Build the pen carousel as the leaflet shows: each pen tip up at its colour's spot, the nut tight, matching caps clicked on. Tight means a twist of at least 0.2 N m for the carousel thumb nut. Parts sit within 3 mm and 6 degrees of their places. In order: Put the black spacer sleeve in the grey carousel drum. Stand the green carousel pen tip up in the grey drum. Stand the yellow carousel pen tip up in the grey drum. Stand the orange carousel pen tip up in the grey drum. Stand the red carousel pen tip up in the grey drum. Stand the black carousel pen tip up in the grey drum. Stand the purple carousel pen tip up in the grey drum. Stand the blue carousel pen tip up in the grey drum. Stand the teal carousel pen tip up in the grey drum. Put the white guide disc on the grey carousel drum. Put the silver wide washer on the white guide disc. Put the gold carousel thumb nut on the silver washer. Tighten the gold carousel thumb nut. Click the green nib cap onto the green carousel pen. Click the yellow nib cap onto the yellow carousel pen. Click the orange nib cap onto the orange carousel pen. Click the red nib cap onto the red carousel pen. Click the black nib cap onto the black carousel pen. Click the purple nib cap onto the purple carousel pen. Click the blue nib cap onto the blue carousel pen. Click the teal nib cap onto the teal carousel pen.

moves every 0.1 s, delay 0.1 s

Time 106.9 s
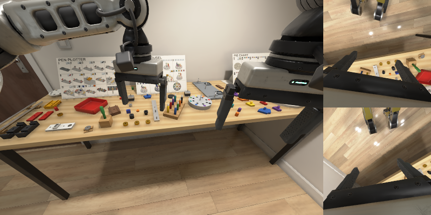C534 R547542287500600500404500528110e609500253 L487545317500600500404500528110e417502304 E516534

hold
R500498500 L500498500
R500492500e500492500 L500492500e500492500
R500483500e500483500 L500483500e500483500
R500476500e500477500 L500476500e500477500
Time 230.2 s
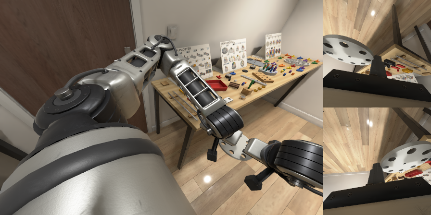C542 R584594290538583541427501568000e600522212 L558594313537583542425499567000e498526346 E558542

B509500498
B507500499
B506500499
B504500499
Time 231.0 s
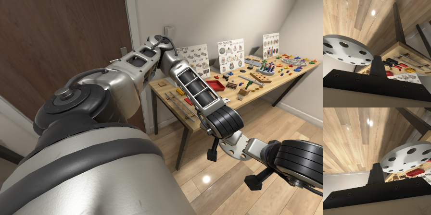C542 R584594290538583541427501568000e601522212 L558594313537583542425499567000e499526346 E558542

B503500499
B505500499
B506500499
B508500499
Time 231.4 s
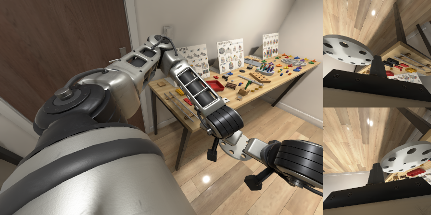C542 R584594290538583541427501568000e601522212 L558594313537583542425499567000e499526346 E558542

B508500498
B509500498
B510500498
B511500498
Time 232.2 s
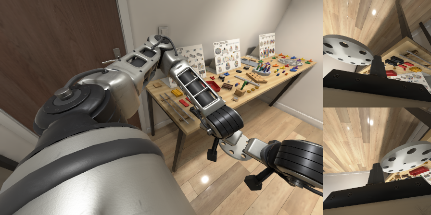C542 R584594290538583541427501568000e600522212 L558594313537583542425499567000e498526346 E558542

B509500498
B508500499
B507500499
B506500499
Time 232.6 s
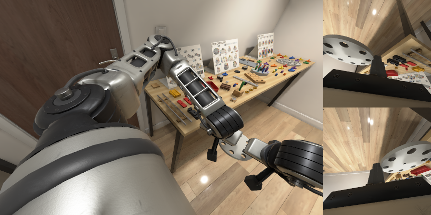C542 R584594290538583541427501568000e600522212 L558594313537583542425499567000e498526346 E558542

B504500499
B503500499
hold
hold
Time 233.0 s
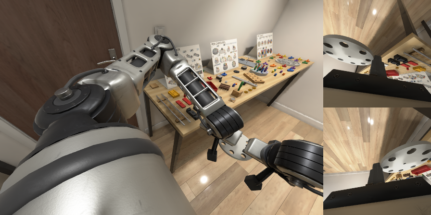C542 R584594290538583541427501568000e600522212 L558594313537583542425499567000e499526346 E558542

B501500500
B503500500
B506500499
B507500499
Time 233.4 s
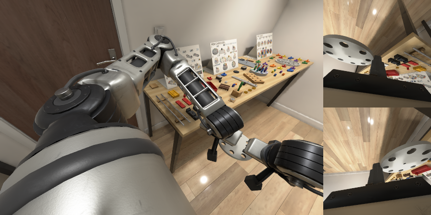C542 R584594290538583541427501568000e600522212 L558594313537583542425499567000e499526346 E558542

B508500498
B508500498
B509500498
B510500498
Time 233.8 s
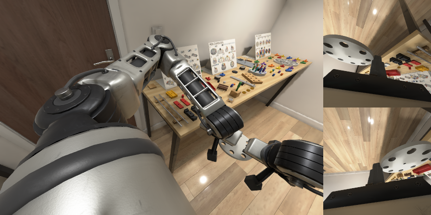C542 R584594290538583541427501568000e600522212 L558594313537583542425499567000e498526346 E558542

B511500498
B511500498
B510499498
B510499498
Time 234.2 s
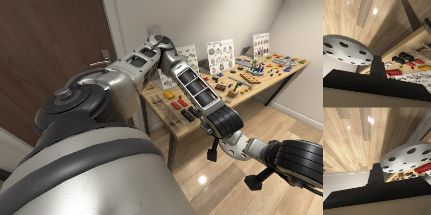C542 R584594290538583541427501568000e601522212 L558594313537583542425499567000e499526346 E558542

B510500498
B509501499
B507500499
B506500499
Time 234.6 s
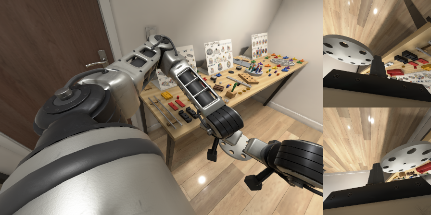C542 R584595290538583541427501568000e600522212 L558594313537583542425499567000e498526346 E558542

B505500499
B504500499
hold
hold
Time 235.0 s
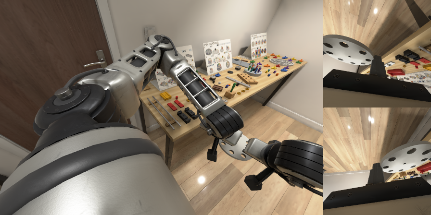C542 R584594290538583541427501568000e600522212 L558594313537583542425499567000e499526346 E558542

B501500500
B503500500
B505500499
B506500499
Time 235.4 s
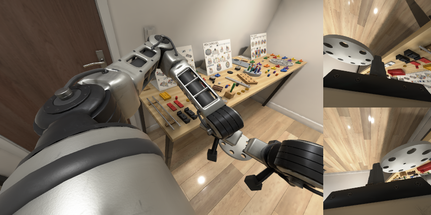C542 R584594290538583541427501568000e600522212 L558594313537583542425499567000e498526346 E558542

B507500498
B508500498
B509500498
B510500499
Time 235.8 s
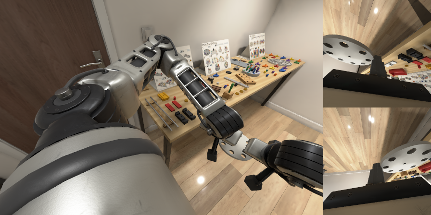C542 R584594290538583541427501568000e601522212 L558594313537583542425499567000e499526346 E558542

B510500498
B510500498
B510500498
B510500498
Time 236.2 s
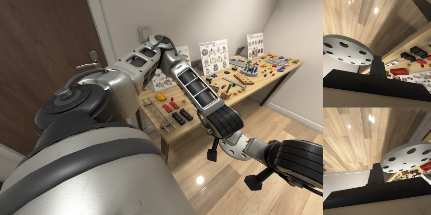C542 R584594290538583541427501568000e600522212 L558594313537583542425499567000e498526346 E558542

B510500498
B510500498
B509500498
B507500499
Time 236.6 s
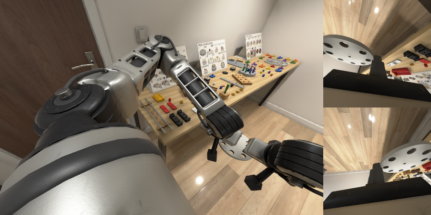C542 R584594290538583541427501568000e600522212 L558594313537583542425499567000e498526346 E558542

B505500499
B504500499
B503500499
hold
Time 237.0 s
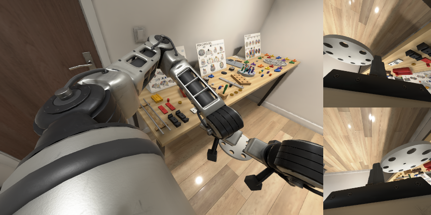C542 R584594290538583541427501568000e600522212 L558594313537583542425499567000e499526346 E558542

B501500500
hold
B501500500
B502500500
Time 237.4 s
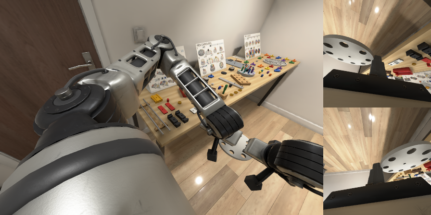C542 R584594290538583541427501568000e600522212 L558594313537583542425499567000e499526346 E558542

B503500499
B503500499
B504500499
B504500500
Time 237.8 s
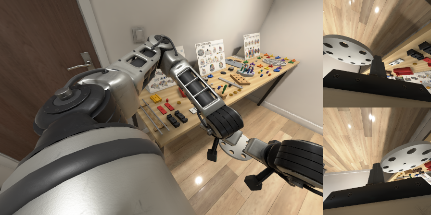C542 R584594290538583541427501568000e600522212 L558594313537583542425499567000e498526346 E558542

B505500499
B505500499
B506500499
B506500499
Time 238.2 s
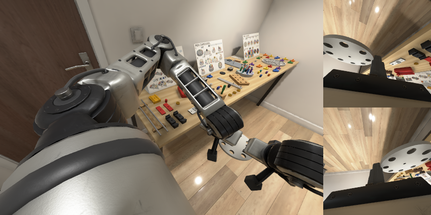C542 R584594290538583541427501568000e601522212 L558594313537583542425499567000e499526346 E558542

B507500499
B508500498
B508500498
B508500498
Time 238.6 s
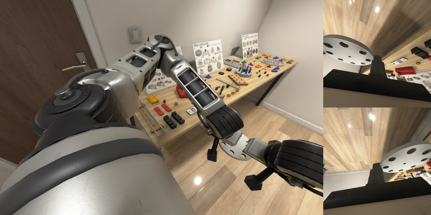C542 R584594290538583541427501568000e600522212 L558594313537583542425499567000e498526346 E558542

B509500499
B510500498
B510500498
B510500498
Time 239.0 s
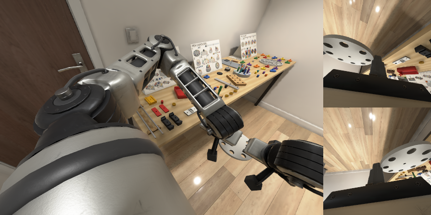C542 R584594290538583541427501568000e600522212 L558594313537583542425499567000e498526346 E558542

B511500498
B512500498
B512500498
B512500497
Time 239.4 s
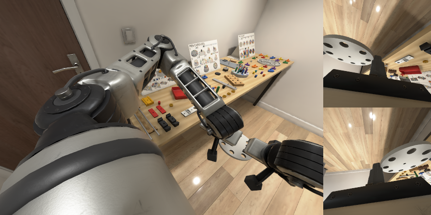C542 R584594290538583541427501568000e600522212 L558594313537583542425499567000e498526346 E558542

B513500497
B514500497
B514500498
B514500498
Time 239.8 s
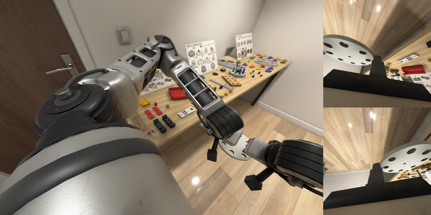C542 R584594290538583541427501568000e600522212 L558594313537583542425499567000e498526346 E558542

B514500497
B515500497
B515500497
B516500497
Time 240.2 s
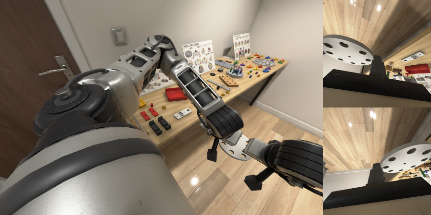C542 R584594290538583541427501568000e600522212 L558594313537583542425499567000e499526346 E558542

B516500497
B516500497
B516500497
B517500496
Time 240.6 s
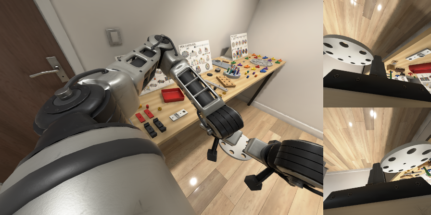C542 R584594290538583541427501568000e601522212 L558594313537583542425499567000e499526346 E558542

B517500496
B517500497
B517500497
B517500497
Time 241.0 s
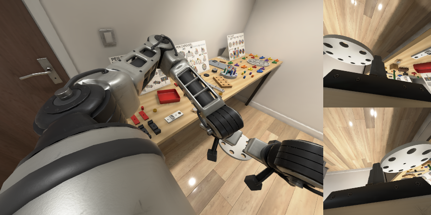C542 R584594290538583541427501568000e600522212 L558594313537583542425499567000e498526346 E558542

B518500496
B518500497
B518500497
B518499497
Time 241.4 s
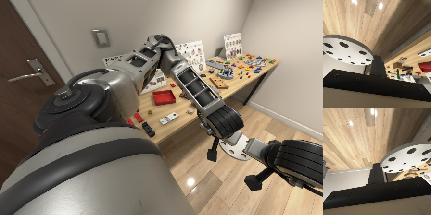C542 R584594290538583541427501568000e600522212 L558594313537583542425499567000e499526346 E558542

B518499496
B518500496
B518500496
B519500496
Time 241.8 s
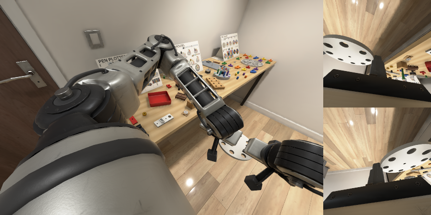C542 R584594290538583541427501568000e600522212 L558594314537583542425499567000e498526346 E558542

B519500497
B518500497
B518500496
B518500496
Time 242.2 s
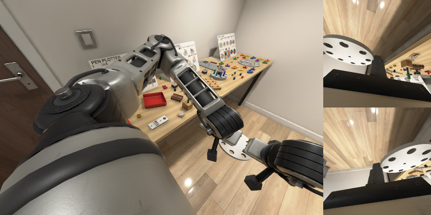C542 R584594290538583541427501568000e600522212 L558594313537583542425499567000e498526346 E558542

B518500497
B518500497
B518500496
B518500496
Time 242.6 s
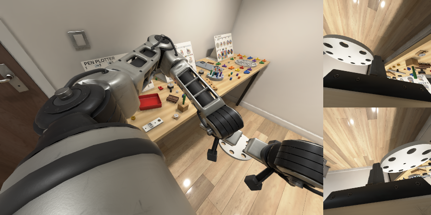C542 R584594290538583541427501568000e600522212 L558594313537583542425499567000e498526346 E558542

B518500497
B518500497
B518500496
B517500496
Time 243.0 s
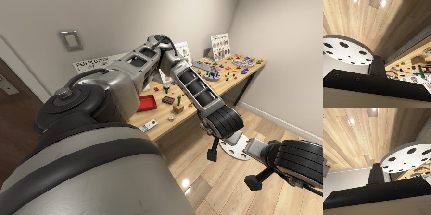C542 R584594290538583541427501568000e601522212 L558594313537583542425499567000e499526346 E558542

B517500497
B517500497
B517500497
B516500497
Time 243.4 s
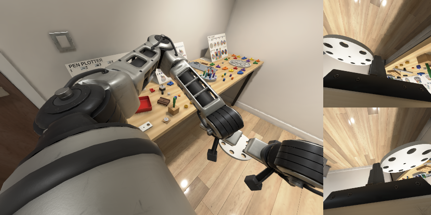C542 R584594290538583541427501568000e600522212 L558594313537583542425499567000e498526346 E558542

B516500497
B516500497
B516500497
B515500497
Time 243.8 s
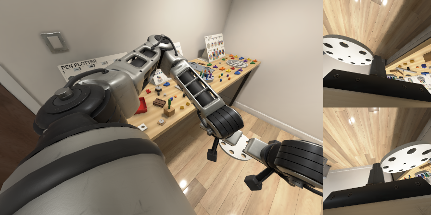C542 R584594290538583541427501568000e600522212 L558594313537583542425499567000e498526346 E558542

B514500497
B514500497
B514500497
B514500497
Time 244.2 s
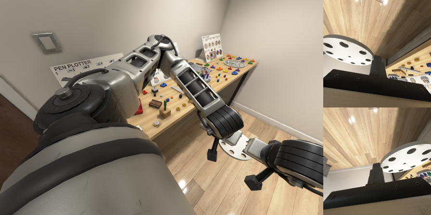C542 R584594290538583541427501568000e600522212 L558594313537583542425499567000e498526346 E558542

B513500498
B513500498
B513500498
B512500497
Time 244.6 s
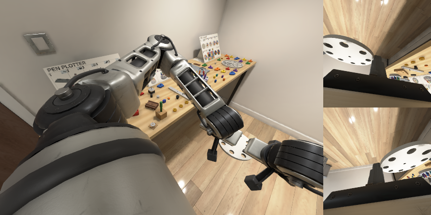C542 R584594290538583541427501568000e600522212 L558594313537583542425499567000e498526346 E558542

B511500497
B511500498
B511500498
B510500498
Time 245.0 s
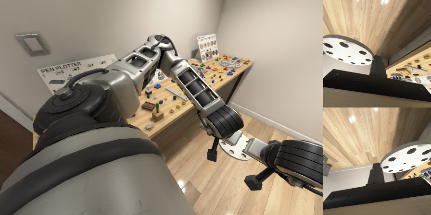C542 R584594290538583541427501568000e600522212 L558594313537583542425499567000e498526346 E558542

B509500498
B509500499
B509500498
B508500498
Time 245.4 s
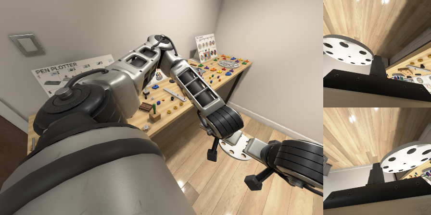C542 R584594290538583541427501568000e600522212 L558594313537583542425499567000e498526346 E558542

B507500498
B507500499
B506500499
B506500499
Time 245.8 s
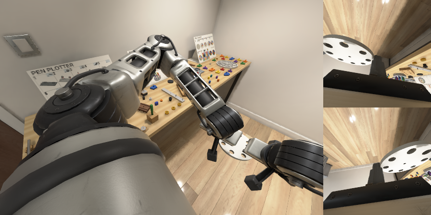C542 R584594290538583541427501568000e600522212 L558594313537583542425499567000e499526346 E558542

B505500499
B505500499
B504500499
B504500500
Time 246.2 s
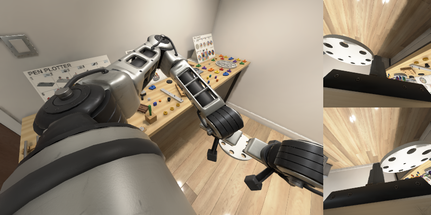C542 R584594290538583541427501568000e600522212 L558594313537583542425499567000e498526346 E558542

hold
B502500500
hold
B501500499
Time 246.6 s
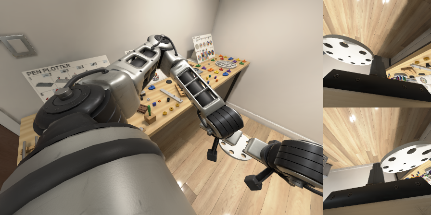C542 R584594290538583541427501568000e601522212 L558594313537583542425499567000e499526346 E558542

B501500500
B507500504
B519500513
B535500524
